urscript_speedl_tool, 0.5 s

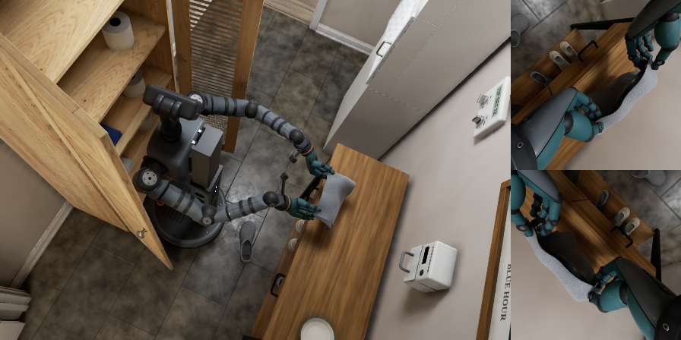R 518 1446 592, 90 -6 -43, -5 97 -24, 8, tips 16 36 123, 21 59 125, 4 59 124, -13 55 122, -28 57 109. L 449 1447 434, 96 -7 -28, -15 -94 -29, 7, tips 14 -35 124, 21 -57 125, 4 -58 125, -13 -52 122, -27 -54 110. Camera 2402, 12 92 38, 99 -13 0

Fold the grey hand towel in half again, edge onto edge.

speedl(in_tool([0.021, 0.001, 0.006, 0.02, -0.01, -0.01]), a=5) # right
rq_move(255) # right
set_thumb([0.000, 0.000, 0.000]) # right
set_index([0.000, 0.000, 0.000]) # right
set_middle([0.000, 0.000, 0.000]) # right
set_ring([0.000, 0.000, 0.000]) # right
set_little([0.000, 0.000, 0.000]) # right
speedl(in_tool([-0.018, 0.010, 0.002, 0.00, -0.01, -0.02]), a=5) # left
rq_move(255) # left
set_thumb([0.001, -0.002, -0.001]) # left
set_index([0.001, 0.002, 0.002]) # left
set_middle([0.001, 0.003, 0.000]) # left
set_ring([0.000, 0.003, 0.000]) # left
set_little([0.000, 0.003, 0.000]) # left
